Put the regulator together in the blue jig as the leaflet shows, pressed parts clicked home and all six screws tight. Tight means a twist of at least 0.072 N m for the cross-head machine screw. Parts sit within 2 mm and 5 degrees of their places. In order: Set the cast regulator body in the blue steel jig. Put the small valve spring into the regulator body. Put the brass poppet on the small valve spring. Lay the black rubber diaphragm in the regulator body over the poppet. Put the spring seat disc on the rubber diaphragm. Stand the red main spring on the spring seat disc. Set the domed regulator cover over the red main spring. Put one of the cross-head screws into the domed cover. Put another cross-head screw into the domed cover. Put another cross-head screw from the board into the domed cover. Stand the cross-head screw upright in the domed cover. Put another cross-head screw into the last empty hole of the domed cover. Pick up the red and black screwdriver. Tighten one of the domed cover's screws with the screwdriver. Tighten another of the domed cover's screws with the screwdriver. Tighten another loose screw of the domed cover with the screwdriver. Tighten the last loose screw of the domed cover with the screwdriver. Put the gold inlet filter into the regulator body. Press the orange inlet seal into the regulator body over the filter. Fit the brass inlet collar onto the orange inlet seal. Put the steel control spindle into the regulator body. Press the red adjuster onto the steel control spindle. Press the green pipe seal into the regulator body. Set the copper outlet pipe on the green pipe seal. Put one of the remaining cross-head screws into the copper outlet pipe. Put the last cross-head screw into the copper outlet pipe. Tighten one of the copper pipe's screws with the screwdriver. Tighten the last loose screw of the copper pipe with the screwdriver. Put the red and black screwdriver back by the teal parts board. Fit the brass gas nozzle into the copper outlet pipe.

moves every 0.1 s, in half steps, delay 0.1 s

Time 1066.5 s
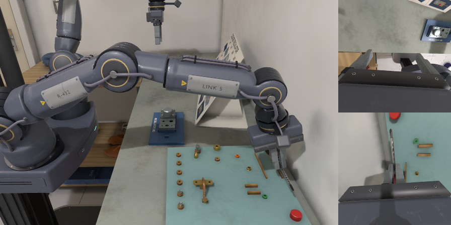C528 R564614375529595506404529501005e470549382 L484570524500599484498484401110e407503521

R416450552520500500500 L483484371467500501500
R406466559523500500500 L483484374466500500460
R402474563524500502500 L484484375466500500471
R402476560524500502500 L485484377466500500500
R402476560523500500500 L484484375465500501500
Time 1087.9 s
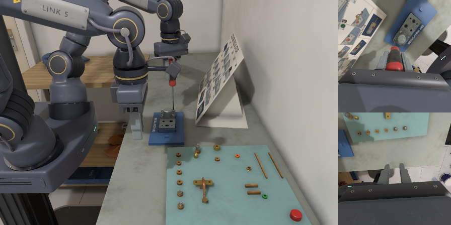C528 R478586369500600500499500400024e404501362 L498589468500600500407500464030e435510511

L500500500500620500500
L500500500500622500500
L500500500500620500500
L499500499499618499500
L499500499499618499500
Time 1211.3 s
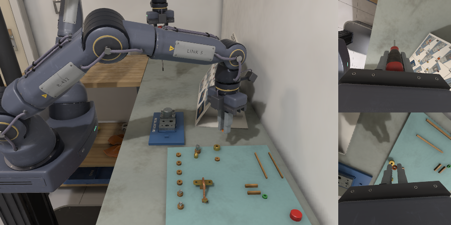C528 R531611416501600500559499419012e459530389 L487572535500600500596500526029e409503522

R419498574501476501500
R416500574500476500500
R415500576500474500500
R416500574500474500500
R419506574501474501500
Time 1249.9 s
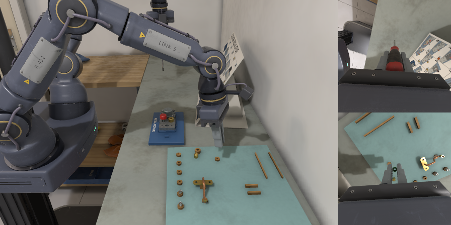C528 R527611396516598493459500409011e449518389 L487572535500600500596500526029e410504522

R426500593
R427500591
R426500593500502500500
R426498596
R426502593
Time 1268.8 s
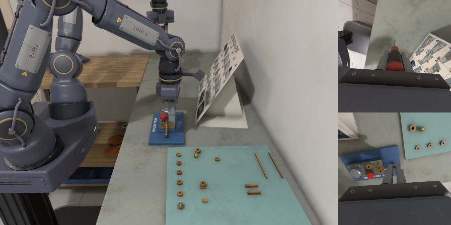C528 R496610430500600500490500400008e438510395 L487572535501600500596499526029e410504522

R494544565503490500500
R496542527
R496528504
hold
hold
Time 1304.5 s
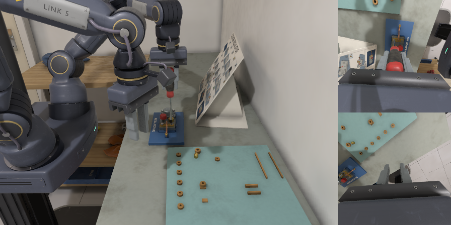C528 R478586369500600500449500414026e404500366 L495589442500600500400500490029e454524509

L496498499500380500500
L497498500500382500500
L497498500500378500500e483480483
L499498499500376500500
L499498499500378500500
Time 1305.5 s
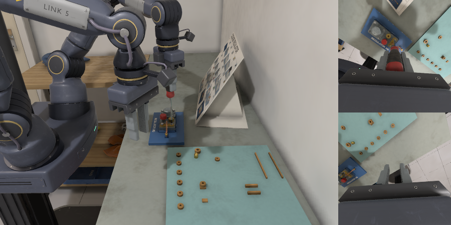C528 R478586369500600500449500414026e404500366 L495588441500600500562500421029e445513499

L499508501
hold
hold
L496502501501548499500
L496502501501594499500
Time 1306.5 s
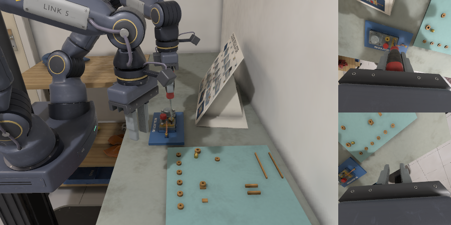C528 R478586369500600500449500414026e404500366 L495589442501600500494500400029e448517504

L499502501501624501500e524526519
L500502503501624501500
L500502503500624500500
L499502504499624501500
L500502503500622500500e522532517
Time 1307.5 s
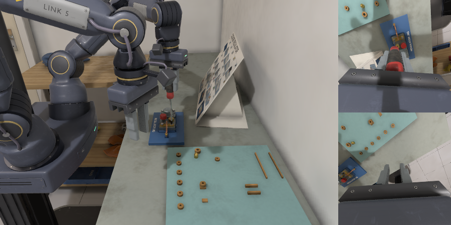C528 R478586369500600500449500414026e404500366 L496590442501600501420500559029e458530511

L499502501499624501500
L500502500501622501500e523536506
L499502499501624501500
L499502501501622501500
L497502500500612500500e516530504
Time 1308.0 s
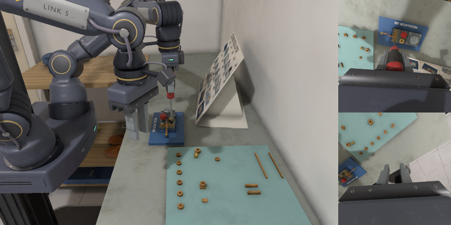C528 R478586369500600500449500414026e404500366 L496590442500600500504500600029e462536512

L497496500500576500500
L499492501500524500500
L499490504499460501500
L497494503500410500500
L497496503500384500500e486474494
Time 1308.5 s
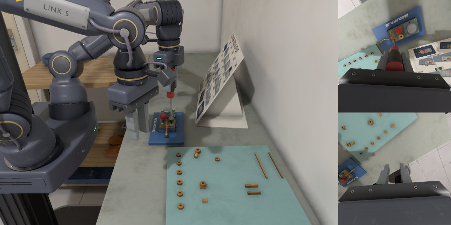C528 R478586369500600500449500414026e404500366 L496589442500600500544500590029e464539513

L497498503500380500500
L497498503500378500500
L497498503500380500500e484474493
L496498501500380500500
L496498501500378500500
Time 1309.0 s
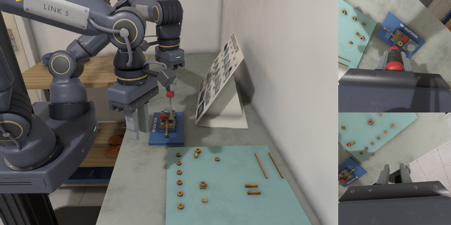C528 R478586369500600500449500414026e404500366 L496589442500600500445500583029e459531511

L496498501500380500500e482476490
L496498501499380499500
L496498501500378500500
L496496499500378500500e483476486
L496498499500376500500
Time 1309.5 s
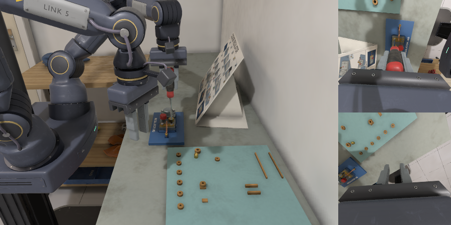C528 R478586369500600500449500414026e404500366 L495589442500600500400500492029e454524509

L497500500500382500500
L497498500500378500500
L499496499499380499500e485482484
L497498497499380499500
L499498499500378500500
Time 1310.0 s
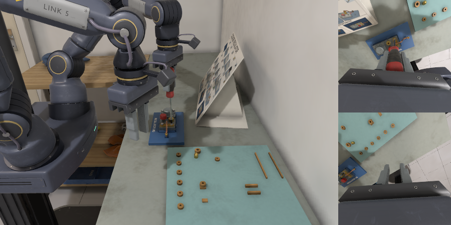C528 R478586369500600500449500414026e404500366 L495589442500600500470500405029e449517504

L497498500500378500500
L500498500500378500500e486486483
L500498500499378499500
L500500500499388499500
L497504500500426500500
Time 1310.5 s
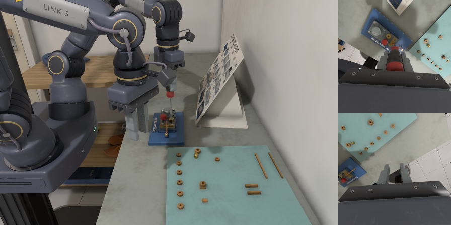C528 R478586369500600500449500414026e404500366 L495589441500600500561500421029e445514500

L497508500500470500500
L499506501
hold
hold
L497502503500548500500
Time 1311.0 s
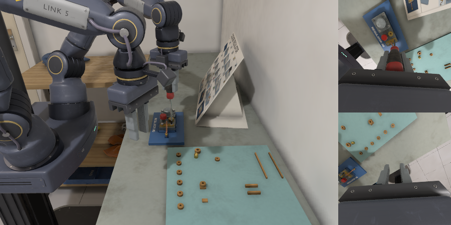C528 R478586369500600500449500414026e404500366 L495590441500600500584500445029e444513498

L497502503500594500500
L497502503500620500500e522520523
L497502503500620500500
L497502503500622500500
L497502503500622500500
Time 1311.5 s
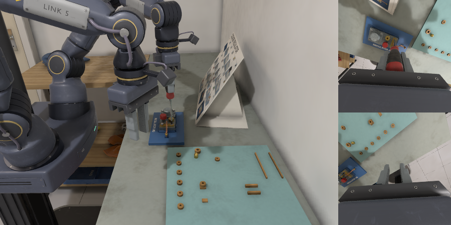C528 R478586369500600500449500414026e404500366 L495590442500600500515500401029e447516502

L497502503500622500500e522524520
L499502504500624500500
L500502503500622500500
L500502503500620500500e522528517
L500502503501620501500
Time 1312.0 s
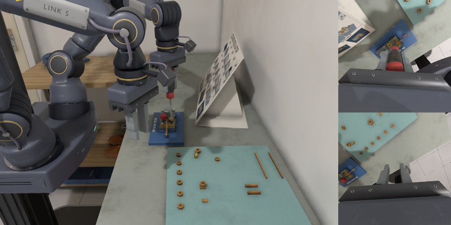C528 R478586369500600500449500414026e404500366 L495590442501600500416501446029e452522507

L500502503500624500500
L500502503500624500500
L499502501500622500500e525532514
L500502500501622501500
L501502501500620503500
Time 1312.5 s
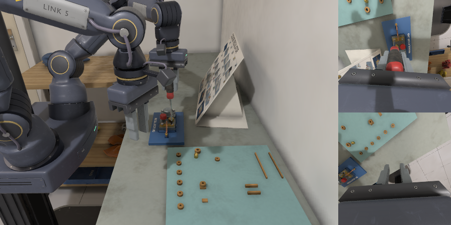C528 R478586369500600500449500414026e404500366 L496590442501600500408501539029e456527510

L501502501500620503500e523534511
L499502501500622500500
L497502500500622500500
L497502500500622500500e520534506
L500502500501620501500
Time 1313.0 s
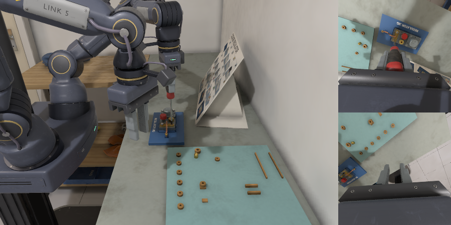C528 R478586369500600500449500414026e404500366 L496590442501600500500500600029e462535512

L500502500500614503500
L499496501499576501500
L497492503500524500500
L497490503500458500500e497494500
L497494503500406500500e492482497
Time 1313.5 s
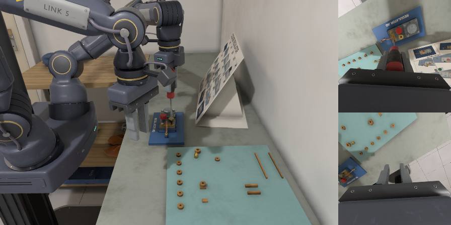C528 R478586370500600500449500414026e404500366 L496589442500600500547500588029e464539513

L497496503500378500500
L497498503500372500500
L497498503500374500500e483474494
L497498503500372500500
L496498501500374500500
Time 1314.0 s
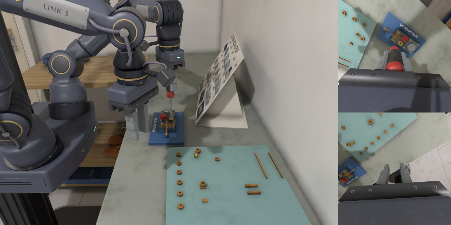C528 R478586369500600500449500414026e404500366 L496589442500600500436500577029e459531511

L496496501501374499500e480472489
L496498501500374500500
L494498500500374500500
L494498500500372500500e480474486
L496498499500372500500
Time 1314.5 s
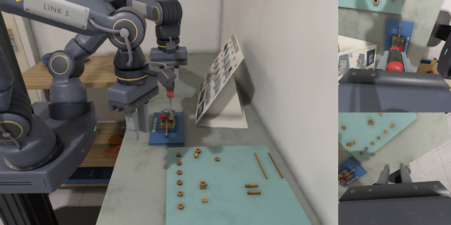C528 R478586369500600500449500414026e404500366 L495589442500600500401500487029e455525509

L497498500499374499500
L497498500500380500500
L497504500500424500500e494492491
L497508500
L499508501
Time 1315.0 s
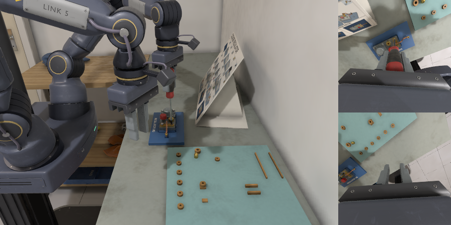C528 R478586369500600500449500414026e404500366 L495589442500600500448500415029e450519505

L499502501500500500500
L499502501
hold
L499502501500504500500
L499502501500522500500
L497504503500542500500
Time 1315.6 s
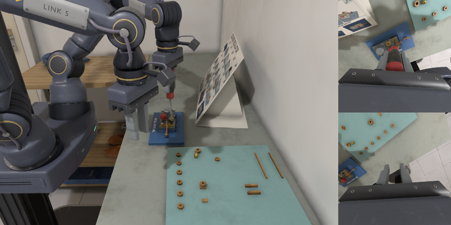C528 R478586369500600500449500414026e404500366 L495590442500600500447500415029e451520505

L497504503500552500500
L499504501500556500500
L499504501500556500500
L500504503500554500500
L500504503499554501500e514518511
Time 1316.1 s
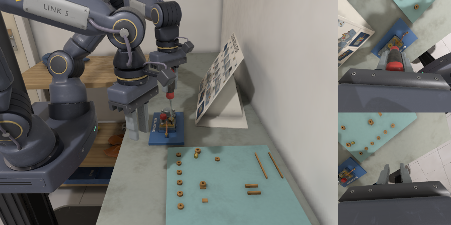C528 R478586369500600500449500414026e404500366 L495590442501600500415501447029e452522507

L499504501500556500500
L499504501500556500500
L499504501500554500500
L499504501500554500500
L499504501500556500500
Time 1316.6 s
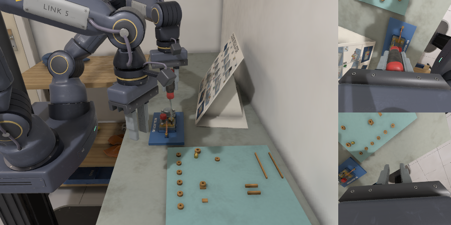C528 R478586369500600500449500414026e404500366 L495590442500600500401500487029e454524509

L499504501500556500500e514520509
L500504503499556501500
L499504501499556501500
L499504501500556500500
L497504500500556500500
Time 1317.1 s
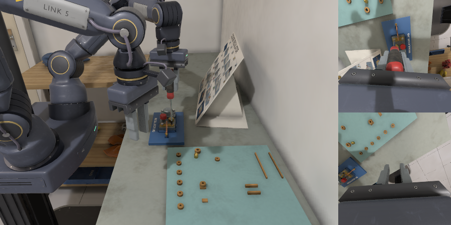C528 R478586369500600500449500414026e404500366 L496590442500600500408500539029e457528511

L499504501500556500500
L500504500500556500500
L500504500500554500500e516520504
L499504501500554500500
L499504501499556501500
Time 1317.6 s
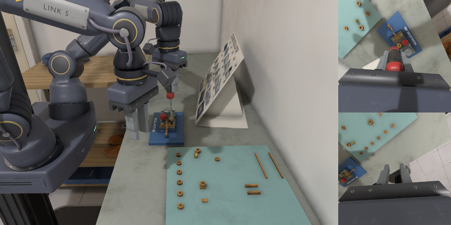C528 R478586369500600500449500414026e404500366 L496590442501600500432500574029e459531511

L499504501500556500500
L500504500501556501500
L499504501500556500500
L499504501500558500500e513522504
L497504500500556500500
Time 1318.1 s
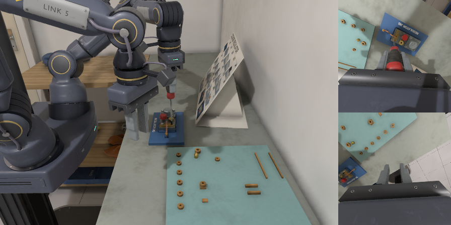C528 R478586369500600500449500414026e404500366 L496590442500600500474500597029e461534512

L499504501500552500500
L499504501500542500500
L499498501500494500500
hold
L497498500
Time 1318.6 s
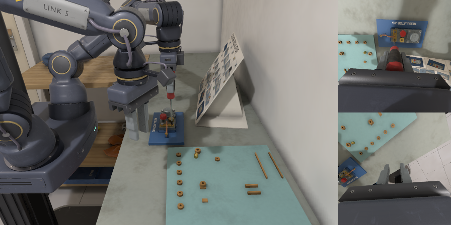C528 R478586369500600500449500414026e404500366 L496590442500600500499500600029e462536512

hold
hold
L499490501
L499482501500492500500
L497480503500452500500
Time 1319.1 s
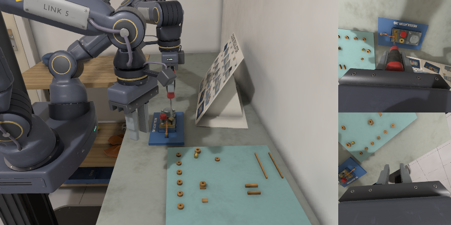C528 R478586369500600500449500414026e404500366 L496588442500600500497500600029e462535512

L497480503500408500500e486476494
L497480503500384500500e482474493
L496482501500380500500e480472491
L496482501500378500500e477468489
L494482500499380499500e477468489
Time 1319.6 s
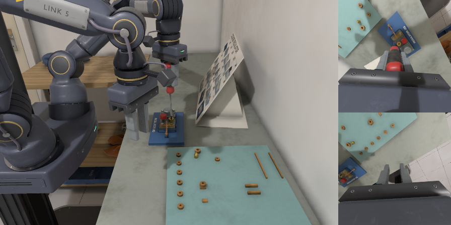C528 R478586369500600500449500414026e404501366 L496584442500600500423500564029e458529511

L490486501500378500500e476470490
L484492501500378500500e475470491
L482496501500380500500e473470493
L479498501500378500500e472470491
L479498501500378500500e470472490
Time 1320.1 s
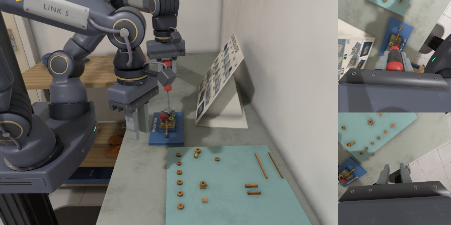C528 R478586369500600500449500414026e404500366 L493582442500600500407500464029e451521508

L479498498500378500500e472474488
L479498498500378500500e472474488
L482498498499378499500e473476487
L482498501499378499500e472476488
L483500500500380500500e476480487
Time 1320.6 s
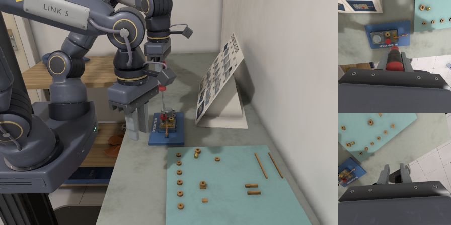C528 R478586369500600500449500414026e404500366 L488582442501600500489500401029e444514505

L489504500500380500500e482484484
L496512499500378500500
L500514500499380499500
L500514500499380499500
L499514501499380499500
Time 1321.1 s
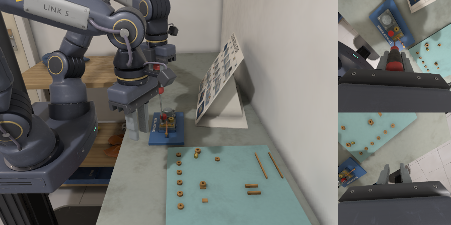C528 R478586369500600500449500414026e404500366 L487585442500600500581500442029e439510501

L499514501500386500500
L500510500500428500500
L500506500500470500500
L499506501
L497510503
